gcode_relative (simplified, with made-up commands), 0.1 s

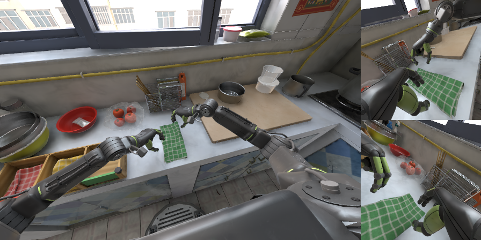R 529 -124 81, 7 23 -97, 80 57 20, 42, tips 15 19 124, 23 75 125, 7 76 125, -10 41 66, -22 39 60. L 424 0 81, 0 -39 -92, -80 55 -23, 43, tips 15 -18 124, 24 -76 126, 6 -76 126, -10 -40 66, -22 -39 60. Base. Head -15 48. Camera 99 -21 600, 65 -17 -74, -26 -97 0

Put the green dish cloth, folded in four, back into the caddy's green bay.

T1 G91 G1 X-4.6 Y-3.8 Z-1.3 A1.0 B1.2 C-2.6 S43.4
T2 G91 G1 X3.8 Y-0.4 Z-0.3 A-0.1 B1.3 C2.9 S44.1
